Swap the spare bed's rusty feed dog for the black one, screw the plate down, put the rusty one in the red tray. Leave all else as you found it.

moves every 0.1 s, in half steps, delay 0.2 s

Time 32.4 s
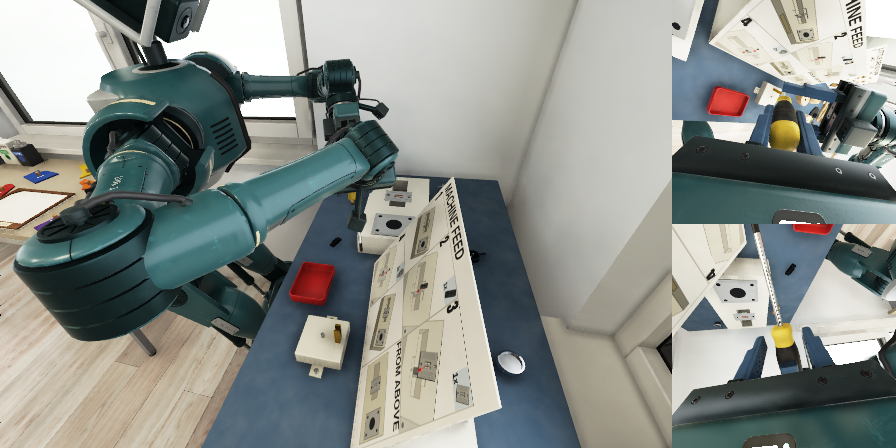C539 R505584378492571570401500489050e455542288 L505578381508571430507430429029e486561490

R502480482 L498478520
R501468470498498498500 L500466540502508498500
R500460464496492496500 L502464558508522495500
R492478485489476489504 L511476569515546494500
R481512526478452480500 L522494576523570489500
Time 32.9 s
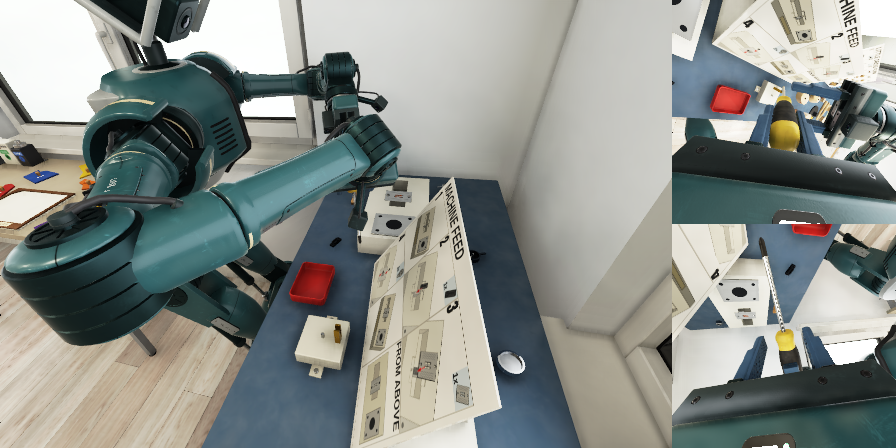C539 R505580375492571570401500489050e453542287 L504575385507571430505430429029e486559493

R472542559469434473507 L531510581527588487500
R471552571467428471500e590448567 L533516587531596485500
R471554571467430469503 L535516587530598483500
R471552571467430469500 L537516587528600481500e509444455
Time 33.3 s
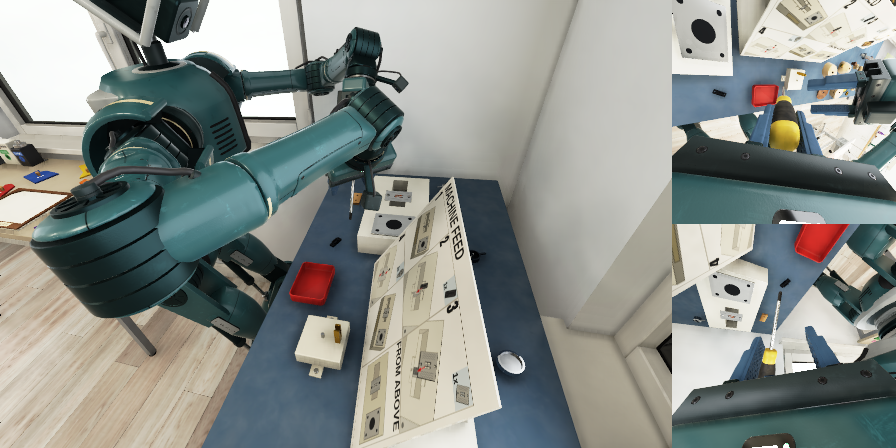C539 R502581378483581555409509460058e461537292 L508572400484581444467442425029e486556493

R475552571469430469504 L544516588522600476500e501422476
R486552572470428467500 L548514587513598468500e494420499
R500554574476428462504 L552514587506598465500e490444515
R518556576484428460500 L551514585502598466500e489474527
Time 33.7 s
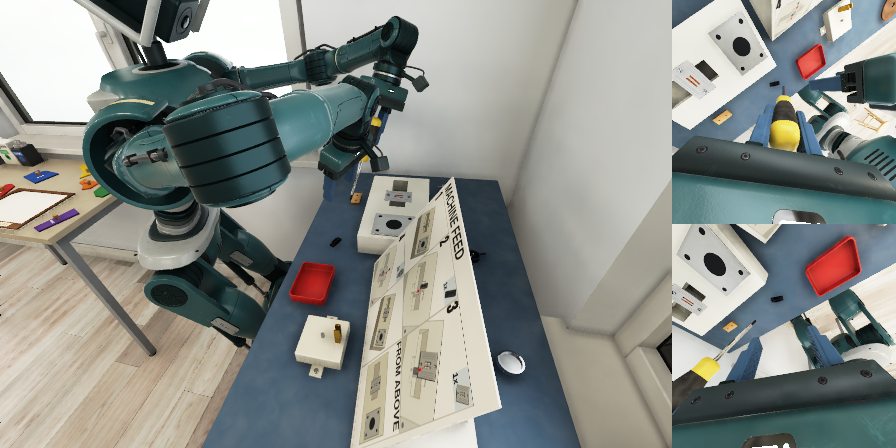C539 R497592393482595524443510418065e479526311 L516576418468592478417462459029e488545486

R538556572494428458503 L553516581500598466500e490492539
R556554568502430460500 L550524575500598466500e486506554
R567550565508434461503 L540534558499584470500e487514552
R571552563512436461500 L522550532498556480500
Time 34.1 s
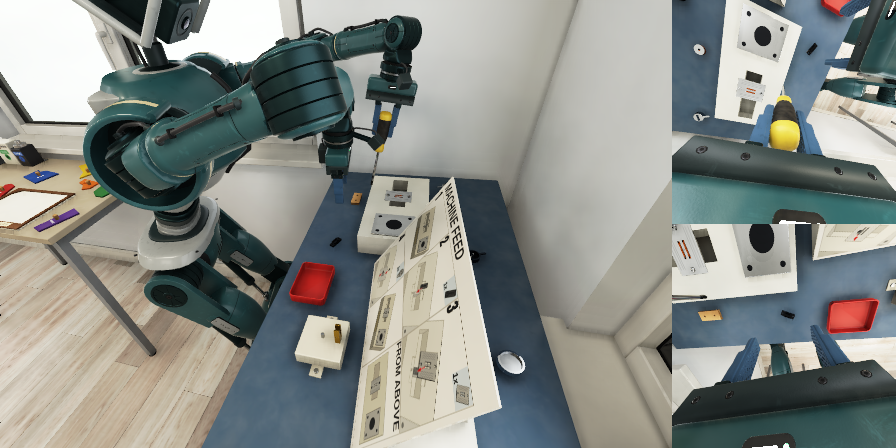C539 R500604409502600506495507400072e491524335 L527579435484599498404485523029e485538491

R575550562514436462503 L507546509497528492500
R573548563514436462500 L502526500
R568544557514442464500 L500508498500502500500
R557536548513452468500 L500500500
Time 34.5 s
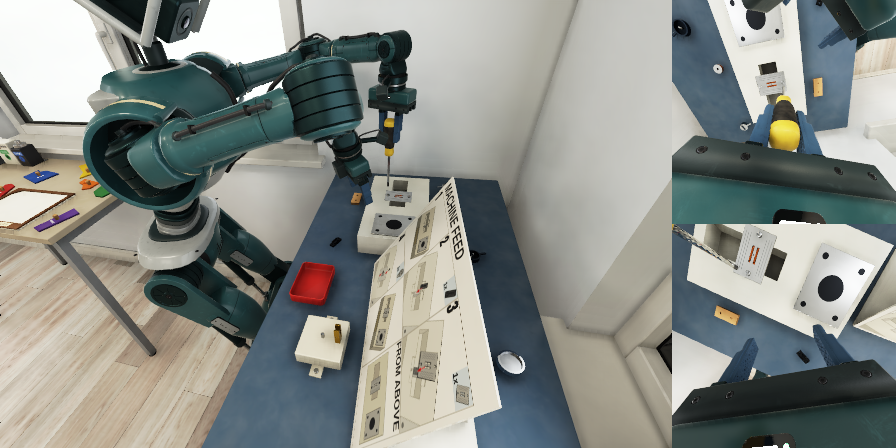C539 R514614423523595519543508410078e496530344 L532587443499600500421499562029e483542499

R542526532508466479500
R522512514505482489500
R508502501502496496505
hold
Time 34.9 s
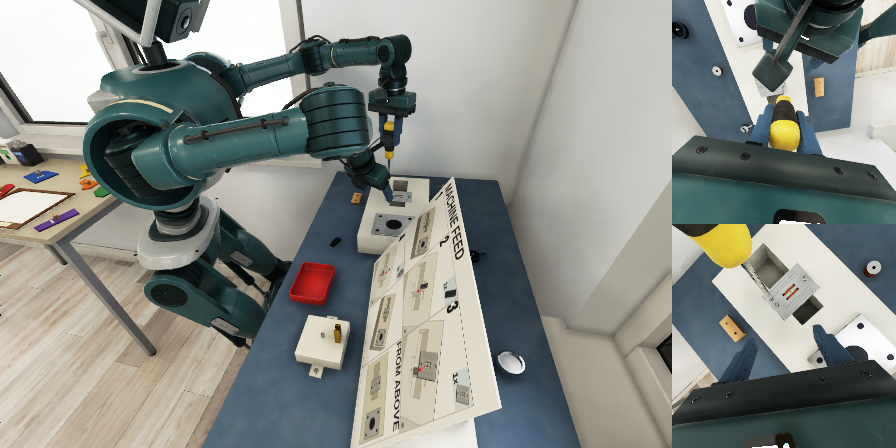C539 R524622433532587536573501432078e499538347 L532589443499600500422499563029e483543500

hold
R502500498502500500497
hold
hold
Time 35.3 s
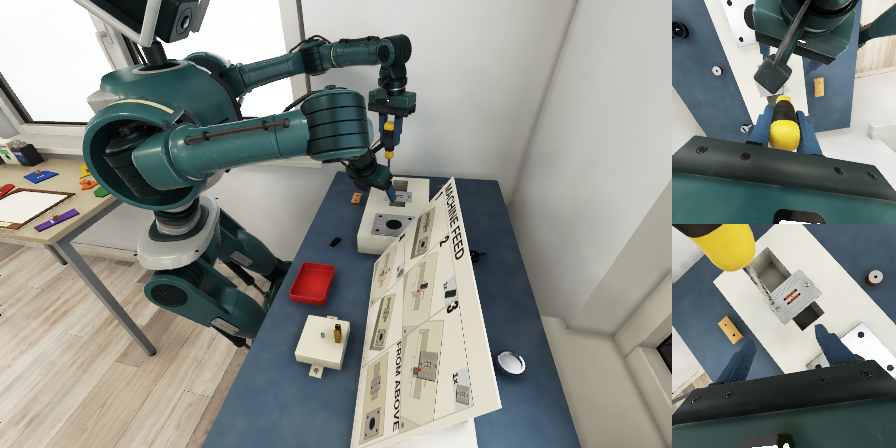C539 R525622433533587537574500433083e499539347 L532588443499600500422499563029e483543500

hold
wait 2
L500502500500540500500
L502506500500580500500
L502508500500598500500e500504500
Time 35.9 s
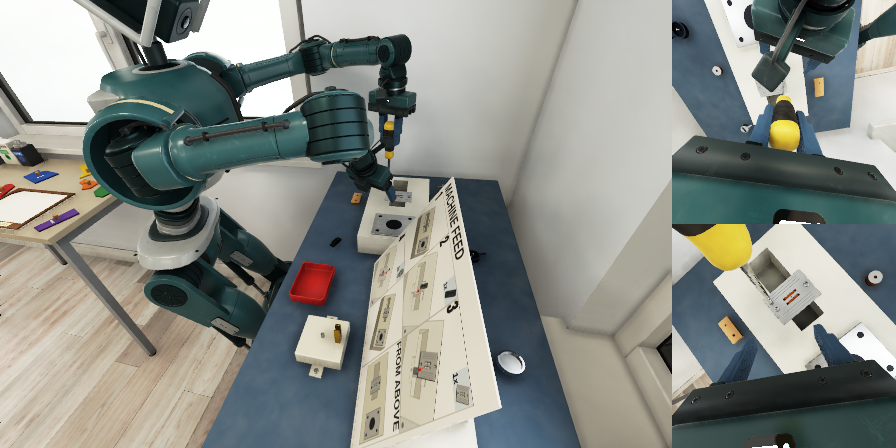C539 R526622433533586538575501433080e499539346 L532588443499600500422499562029e483543500

L502508500500600500500e500502500
L502506500500600500500e500504500
L502506500498596500500e500506502
L502506500498584500500
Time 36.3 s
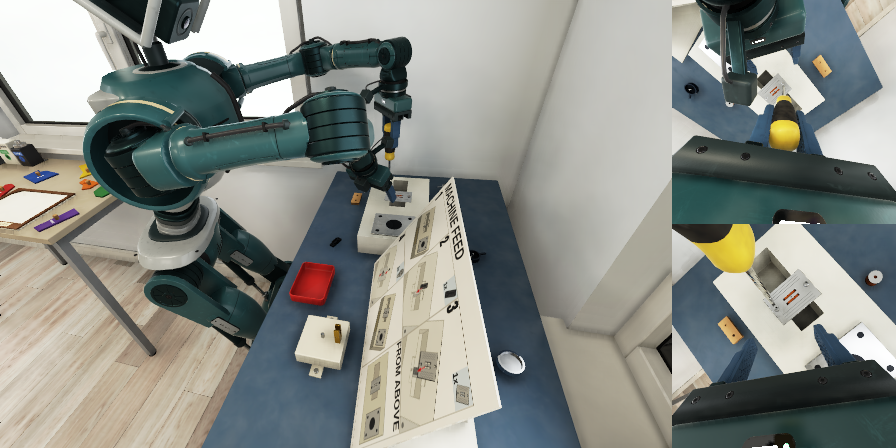C539 R526622433533586538575501433080e499539346 L533590443499600501473499596029e484544499

L502506500500568500500
L502504500500550500500
L502502500500534500500
L500500500500518500500
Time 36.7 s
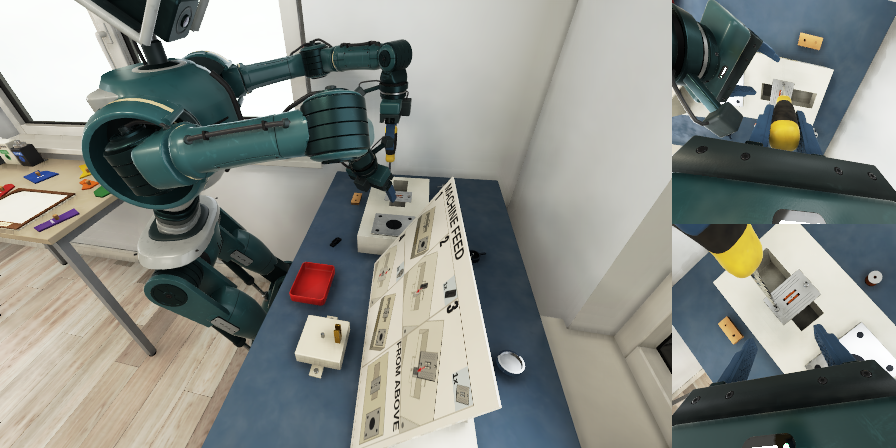C539 R526622433533586538574501433080e499539346 L533591443499600500533500594029e484545499

hold
L500500498500502500500
L500500500
hold
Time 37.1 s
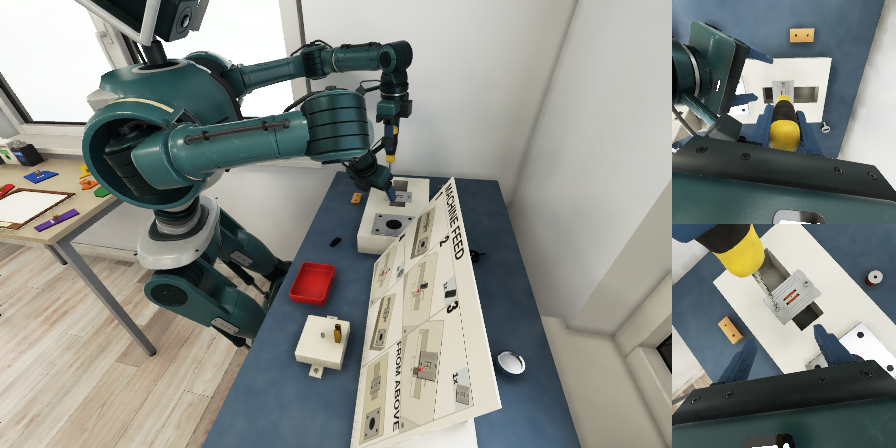C539 R526622433533586538575501433080e499539346 L533592443499600500548500588029e484546499

hold
L496502498
L496506498
hold
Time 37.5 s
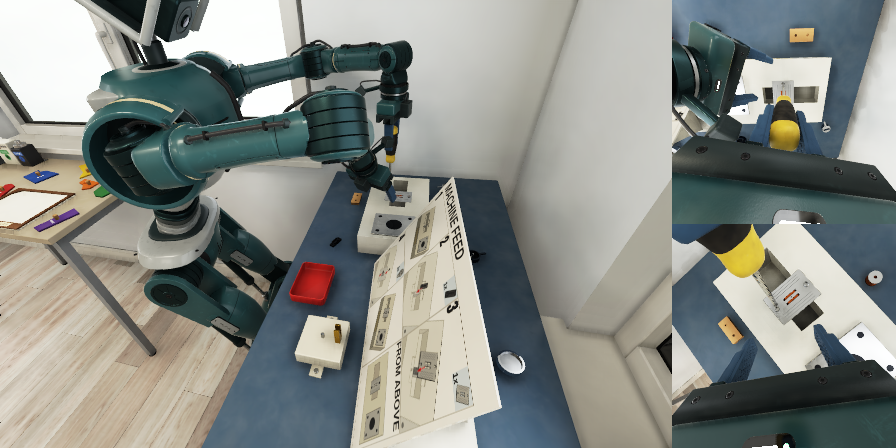C539 R526622433533586538575501433080e499539346 L533592443499600500548500588029e484546499

L498502500
hold
hold
L500506500
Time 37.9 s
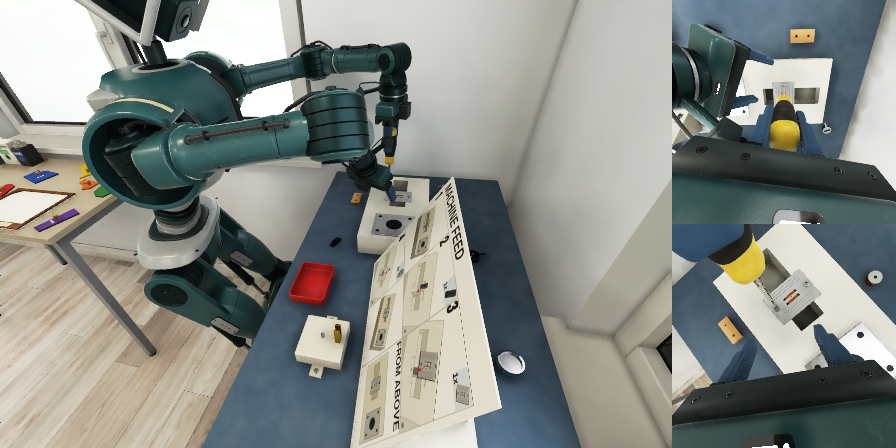C539 R526622433533586538575501433080e499539346 L532593443499600500548500588029e484546500

L500514500500492500500
L500512500500450500500
L500506500500406500500e498496502
L500506498500382500500e498494502
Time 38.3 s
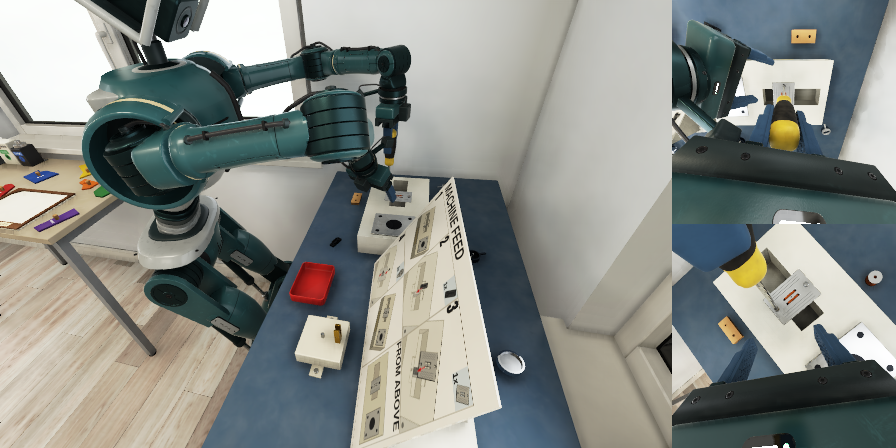C539 R526622433533586538575500433080e499539346 L532594443500600500543500590029e484547500

L498506498500376500500e500498500
L498506498500374500500
L500506498500374500500
L500506498500376502500e500498498
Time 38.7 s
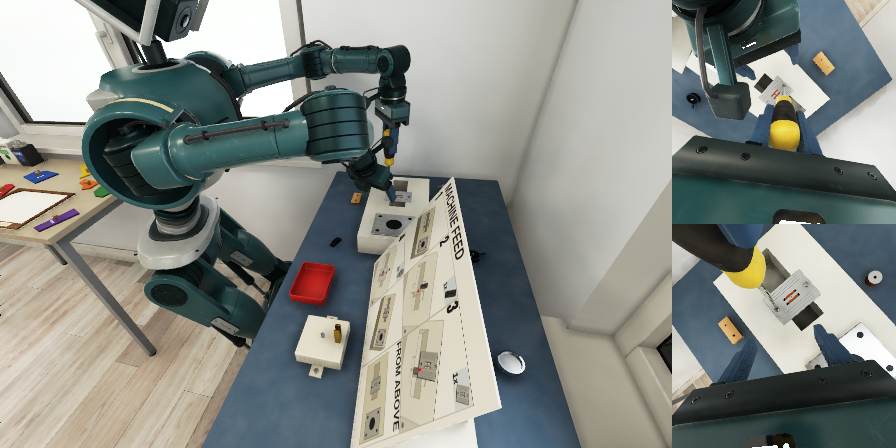C539 R525622433533586538575500433080e499539347 L532594443500600500463500593029e484546500

R500500500 L500506498500376500500e500494500
L500506498500374500500e500496500
L502506498498374500500
L502506498498376502500
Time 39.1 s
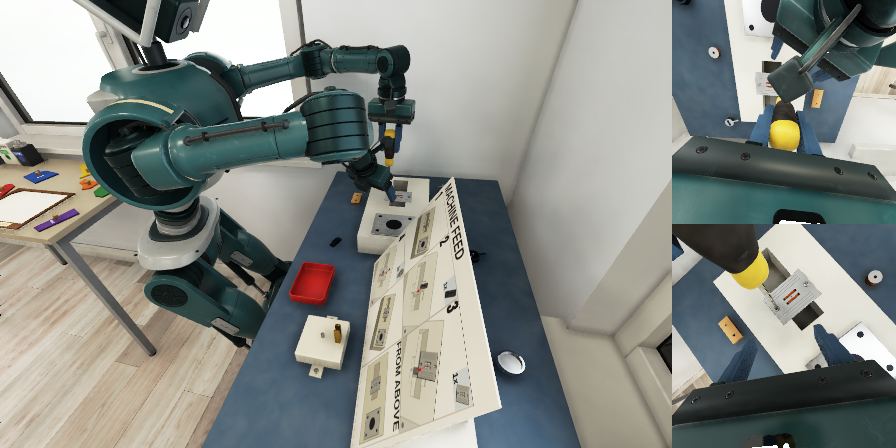C539 R525622433533586538574501433080e499539346 L532594442500600500405500530029e484545500

L502506498498376502500e500498498
L500506498498374500500e500496500
L500506498498374500500e500498500
L500506498498376500500e500500502
